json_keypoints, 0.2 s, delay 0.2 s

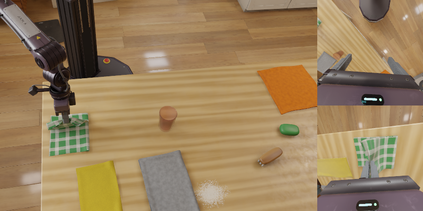R 401 -604 107, 13 -13 -98, -70 69 -19, 4. L 511 -33 430, 0 0 -100, 0 100 0, 110. Camera 960 -1002 1101, -26 53 -80, 83 55 10
{"right": {"points": [385.2, -588.5, 224.9, 409.8, -612.5, 109.3, 392.9, -596.0, 104.8]}, "left": {"points": [511.6, -33.3, 550.0, 511.4, 32.0, 430.2, 511.3, -98.0, 429.8]}}

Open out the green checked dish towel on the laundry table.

{"right": {"points": [330.4, -531.7, 259.7, 354.7, -555.2, 144.1, 340.8, -541.4, 140.1]}, "left": {"points": [511.2, -32.9, 550.1, 511.2, 32.2, 430.2, 511.1, -97.8, 430.0]}}
